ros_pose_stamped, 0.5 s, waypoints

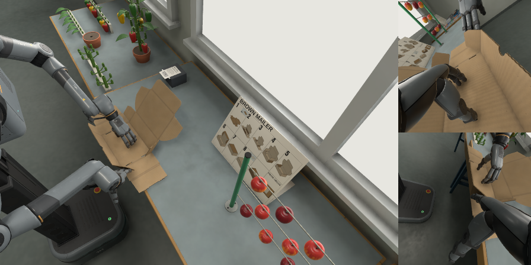R 290 -290 848, -12 -21 -97, 48 85 -24, 96, tips 17 -13 122, 33 143 97, 6 153 102, -22 143 98. L 416 -21 818, 1 -1 -100, -30 96 -1, 76, tips 16 0 123, 28 -92 125, 6 -92 125, -17 -93 121. Base. Camera 324 -862 1895, 34 50 -80, 84 -54 2
right_pose: {position: {x: 0.2900, y: -0.2897, z: 0.8482}, orientation: {x: -0.251, y: -0.960, z: 0.118, w: 0.029}}
right_gripper: {position: 0.0960}
right_thumb: {thumb_x: 0.0169, thumb_y: -0.0130, thumb_z: 0.1218}
right_index: {index_x: 0.0333, index_y: 0.1429, index_z: 0.0965}
right_middle: {middle_x: 0.0056, middle_y: 0.1525, middle_z: 0.1020}
right_ring: {ring_x: -0.0217, ring_y: 0.1428, ring_z: 0.0984}
left_pose: {position: {x: 0.4164, y: -0.0206, z: 0.8183}, orientation: {x: -0.149, y: 0.989, z: -0.007, w: 0.004}}
left_gripper: {position: 0.0756}
left_thumb: {thumb_x: 0.0162, thumb_y: -0.0001, thumb_z: 0.1233}
left_index: {index_x: 0.0277, index_y: -0.0924, index_z: 0.1250}
left_middle: {middle_x: 0.0056, middle_y: -0.0922, middle_z: 0.1245}
left_ring: {ring_x: -0.0167, ring_y: -0.0927, ring_z: 0.1211}
base: {forward: 0.0000, left: 0.0000, turn_left: 0.000}

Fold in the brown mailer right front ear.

right_pose: {position: {x: 0.3657, y: -0.2472, z: 0.8618}, orientation: {x: -0.092, y: -0.988, z: 0.121, w: 0.009}}
right_thumb: {thumb_x: 0.0168, thumb_y: -0.0127, thumb_z: 0.1219}
right_middle: {middle_x: 0.0056, middle_y: 0.1549, middle_z: 0.0983}
right_ring: {ring_x: -0.0218, ring_y: 0.1446, ring_z: 0.0971}
left_pose: {position: {x: 0.4152, y: -0.0186, z: 0.8089}, orientation: {x: -0.152, y: 0.988, z: -0.008, w: 0.000}}
left_gripper: {position: 0.0741}
left_thumb: {thumb_x: 0.0192, thumb_y: -0.0052, thumb_z: 0.1243}
left_index: {index_x: 0.0276, index_y: -0.0918, index_z: 0.1250}
left_middle: {middle_x: 0.0056, middle_y: -0.0962, middle_z: 0.1253}
left_ring: {ring_x: -0.0164, ring_y: -0.0933, ring_z: 0.1211}
base: {forward: 0.0002, left: 0.0000, turn_left: 0.000}
